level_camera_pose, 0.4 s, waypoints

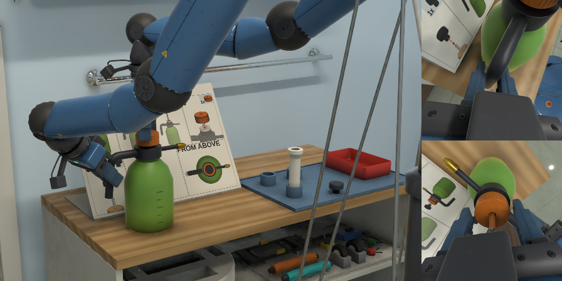R -143 371 1458, 1 100 0, -7 0 -100, 62. L -221 465 1414, 45 71 54, 75 3 -66, 22. Base. Camera 594, 0 26 97, 100 1 0
R464593615501600500493500400062 L445616603545571554575503434022 B500500500

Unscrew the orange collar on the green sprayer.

R464596614500600500493500400062 L445616604545571554575503434000
